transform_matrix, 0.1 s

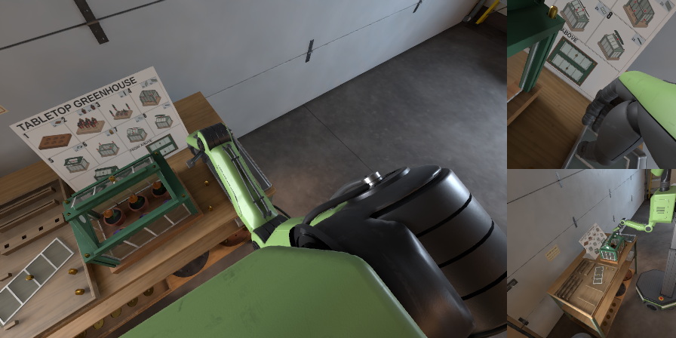R 555 -101 93, 0 0 -100, 99 16 0, 21, tips 15 29 124, 24 65 125, 6 65 125, -10 40 66. Base. Camera 107 -34 756, 42 -25 -87, -52 -85 0
matrix: -0.159 0.987 -0.002 0.555 0.987 0.159 0.000 -0.101 0.001 -0.002 -1.000 0.093; gripper: 0.021; thumb: 0.015 0.029 0.124; index: 0.024 0.065 0.125; middle: 0.006 0.065 0.125; ring: -0.010 0.040 0.066
base: 0.000 0.000 0.000

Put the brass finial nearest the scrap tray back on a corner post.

matrix: -0.158 0.987 -0.001 0.554 0.987 0.158 0.000 -0.102 0.000 -0.001 -1.000 0.093; thumb: 0.015 0.029 0.125
base: 0.000 0.000 0.039
